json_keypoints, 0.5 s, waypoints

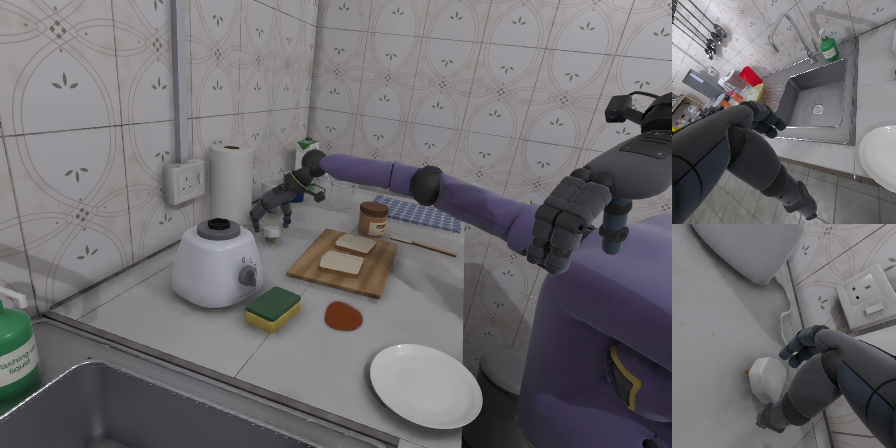R 504 -786 46, -1 -26 -97, 100 -1 0, 65, tips 17 0 105, 26 80 107, 7 80 107. L 449 -61 314, 0 0 -100, -100 0 0, 83, tips 17 11 104, 26 -92 107, 7 -92 107. Camera 817 115 436, -46 -81 -36, -89 45 12
{"right": {"points": [504.5, -754.5, 162.3, 461.2, -785.2, 46.6, 546.1, -786.1, 46.2], "thumb": [16.7, -0.3, 105.3], "index": [26.3, 80.2, 106.5], "middle": [7.2, 80.2, 106.5]}, "left": {"points": [449.6, -61.7, 433.6, 398.0, -61.3, 313.7, 500.6, -61.3, 313.5], "thumb": [16.8, 10.8, 104.2], "index": [26.3, -91.8, 106.6], "middle": [7.2, -91.8, 106.6]}}

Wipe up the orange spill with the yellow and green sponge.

{"right": {"points": [503.7, -719.3, 220.3, 453.2, -749.9, 103.9, 555.7, -745.0, 103.4], "thumb": [16.6, -10.7, 104.3], "index": [26.3, 92.4, 106.6], "middle": [7.2, 92.4, 106.6]}, "left": {"points": [449.5, -61.5, 433.6, 398.1, -61.3, 313.7, 500.7, -61.3, 313.6]}}
